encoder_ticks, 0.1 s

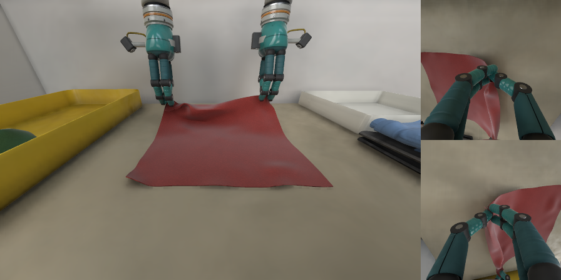R joints 112 49 -80 72 102 -91 -133, 581 -142 77, -14 0 -99, -99 0 14, 0, tips 0 -5 147, 12 5 148, -12 7 148. L joints 111 47 -78 77 101 -91 -126, 560 109 69, -15 -1 -99, 99 0 -15, 0, tips 0 4 145, 12 4 145, -12 -6 148. Torso joints 387. Base. Head 0 29. Camera 187 0 158, 88 0 -48, 0 -100 0
3326,2605,1134,2866,3205,1007,537,0,0,-5,147,12,5,148,-12,7,148,3312,2585,1155,2920,3192,1017,610,0,0,4,145,12,4,145,-12,-6,148,387,0,0,2048,2049,2374

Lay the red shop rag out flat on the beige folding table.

3315,2572,1132,2798,3190,1016,498,0,0,14,136,12,-9,140,-12,-8,141,3303,2560,1152,2866,3179,1023,577,0,0,-17,133,12,16,137,-12,15,138,387,0,0,2048,2049,2375
